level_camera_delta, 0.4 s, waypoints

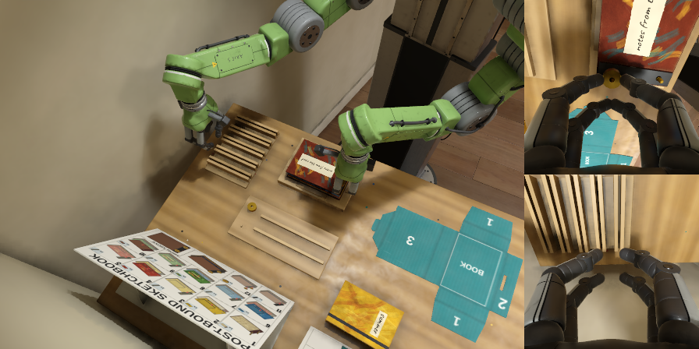R -227 892 575, 0 100 0, -49 0 -87, 20, tips 19 -18 146, 18 18 147, -18 18 146, -18 -18 146. L 132 932 441, 0 100 0, 37 0 93, 18, tips 19 17 146, 18 -17 146, -18 -5 145, -18 5 145. Base. Camera 1014, -8 89 45, 100 9 0

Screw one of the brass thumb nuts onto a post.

R500500500t500500500i500500500m500501500r500500500 L499503500500500500485t500485494i500521491m500520489r500481489 B500500500
